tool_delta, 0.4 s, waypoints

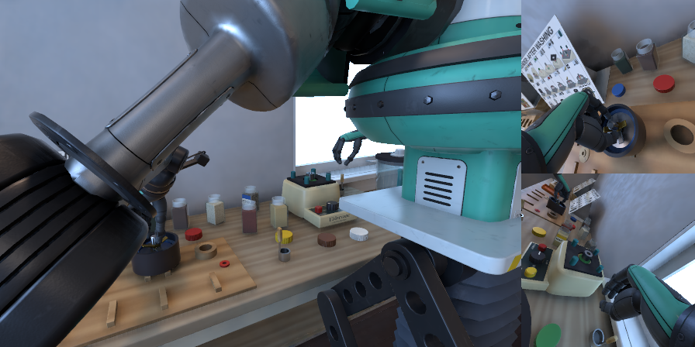R 305 193 941, -26 96 2, -96 -26 6, 10, tips 15 35 124, 21 59 125, 4 60 125, -12 60 122, -27 62 109. L -251 264 524, -1 100 -1, 82 0 -58, 14, tips 15 -26 124, 15 -67 125, 6 -44 75, -10 -40 66, -21 -39 60. Base. Camera 343, -1 24 97, 100 3 0

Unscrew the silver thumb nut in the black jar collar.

R500500500500500500501t500500500i500500500m500500500r500500500l500500500 L499499501500500550500t500500500i500500500m500500500r500500500l500500500 B500500500
